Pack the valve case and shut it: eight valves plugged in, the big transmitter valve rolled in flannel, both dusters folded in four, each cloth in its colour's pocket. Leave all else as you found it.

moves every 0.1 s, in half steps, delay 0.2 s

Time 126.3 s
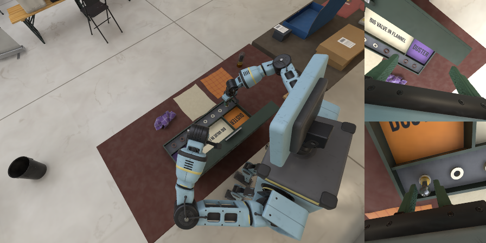C563 R562794436500600500421500439036e629700439 L502711316500600500447500415110e487690248

hold
R500478500
R502456500
R508432499
R523422498
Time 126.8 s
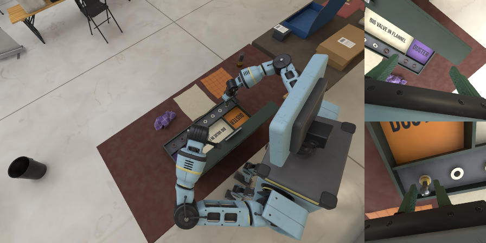C563 R562792436500600500421500439036e629699439 L502711316500600500447500415110e487690248

R551432497
R580456498500502500500
R595476502500510498500
R596488509500518498500
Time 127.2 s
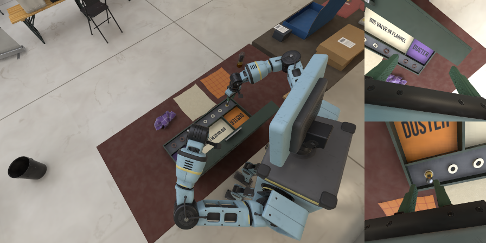C563 R568777436500600500421500439036e640694439 L502711316500600500447500415110e487689248

R594496519500524500500
R593498524498528500500
R593498526498530498500
R592498528500530498500
